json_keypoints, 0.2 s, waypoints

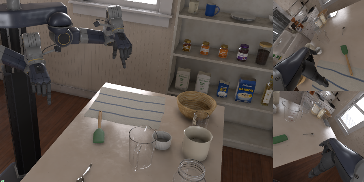R 464 26 242, 0 0 -100, 100 0 0, 71, tips 15 -12 123, 16 104 124, 6 44 81, -10 39 74, -21 38 76. L 384 409 313, 0 0 -100, -100 0 0, 72, tips 15 12 123, 15 -106 124, 6 -44 75, -10 -40 67, -21 -39 60. Camera 1602 -218 904, -75 46 -48, 48 87 7
{"right": {"points": [463.9, 26.5, 362.2, 417.9, 26.3, 242.3, 509.3, 26.3, 242.0], "thumb": [15.1, -12.2, 123.0], "index": [15.7, 104.2, 124.3], "middle": [5.8, 44.3, 81.1], "ring": [-10.0, 39.5, 74.3], "little": [-21.3, 37.6, 75.9]}, "left": {"points": [384.4, 409.8, 432.6, 338.0, 409.4, 312.7, 430.0, 409.5, 312.4], "thumb": [15.1, 12.3, 123.0], "index": [15.3, -105.6, 123.7], "middle": [6.2, -43.8, 74.7], "ring": [-10.1, -39.7, 67.1], "little": [-21.0, -38.6, 59.9]}}

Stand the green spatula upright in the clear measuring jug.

{"right": {"points": [463.9, 26.5, 362.1, 417.8, 26.4, 242.2, 509.5, 26.4, 242.0], "thumb": [14.9, -12.0, 123.1], "index": [15.6, 105.6, 124.2], "middle": [5.8, 43.3, 75.1], "ring": [-9.7, 39.3, 70.3], "little": [-21.6, 38.1, 62.2]}, "left": {"points": [384.1, 409.9, 432.5, 338.0, 409.6, 312.6, 429.7, 409.7, 312.5], "thumb": [15.0, 12.0, 123.1], "index": [15.6, -105.7, 124.2], "middle": [5.7, -43.2, 75.1], "ring": [-10.1, -40.5, 66.4], "little": [-20.7, -38.5, 59.9]}}
